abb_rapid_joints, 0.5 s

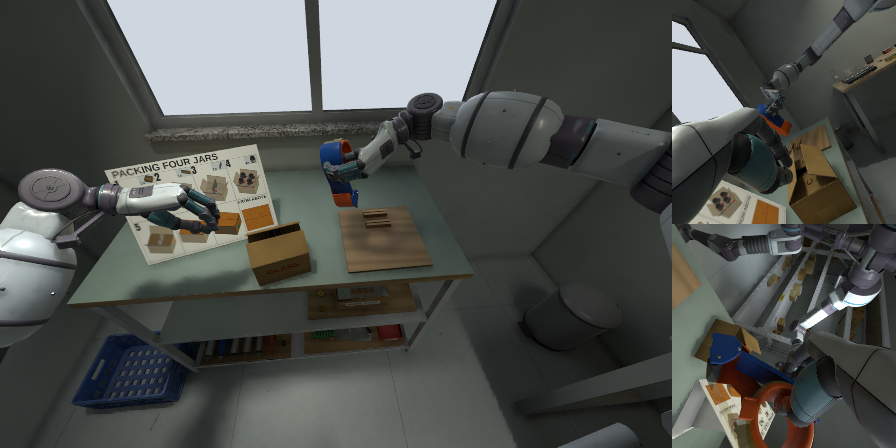R joints 100 60 -90 95 -24 59 16, 704 -153 1145, 53 76 -37, -84 54 -7, 14, tips 22 41 152, 33 77 154, 8 74 153. L joints 47 45 -20 102 110 -74 -55, 633 180 1074, 5 -50 -87, -8 86 -50, 0, tips 21 -48 153, 30 -68 155, 6 -69 154. Torso joints 523. Base. Head -14 46. Camera 162 -20 1498, 68 -17 -72, -25 -97 0
T_ROB_R: MoveAbsJ [99.5,59.6,-89.5,95.4,-24.3,59.2,16.1], vmax, fine, tool0;
T_ROB_R: g_MoveTo 13.7;
T_ROB_R: Set_thumb [21.9,41.1,152.0];
T_ROB_R: Set_index [33.4,76.9,153.9];
T_ROB_R: Set_middle [8.1,73.7,153.2];
T_ROB_L: MoveAbsJ [47.4,44.8,-19.9,102.3,109.7,-74.4,-55.5], vmax, fine, tool0;
T_ROB_L: g_MoveTo 0.4;
T_ROB_L: Set_thumb [21.3,-47.9,153.2];
T_ROB_L: Set_index [29.7,-68.4,154.6];
T_ROB_L: Set_middle [6.0,-68.9,154.5];
Set_torso [522.6];
Set_base [0.0,0.0,0.0];
Set_head [-14.4,45.8];

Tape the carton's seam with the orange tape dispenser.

T_ROB_R: MoveAbsJ [106.1,61.8,-97.2,112.6,-26.0,26.8,41.9], vmax, fine, tool0;
T_ROB_R: g_MoveTo 0.0;
T_ROB_R: Set_thumb [24.0,70.2,140.0];
T_ROB_R: Set_index [30.9,59.2,147.1];
T_ROB_R: Set_middle [7.6,61.7,148.0];
T_ROB_L: MoveAbsJ [47.6,44.9,-19.9,102.5,109.6,-74.4,-55.3], vmax, fine, tool0;
T_ROB_L: Set_thumb [26.2,-84.3,136.1];
T_ROB_L: Set_index [28.7,-42.5,143.2];
T_ROB_L: Set_middle [6.9,-55.0,148.4];
Set_torso [521.5];
Set_base [-0.1,0.0,0.0];
Set_head [-14.4,45.7];
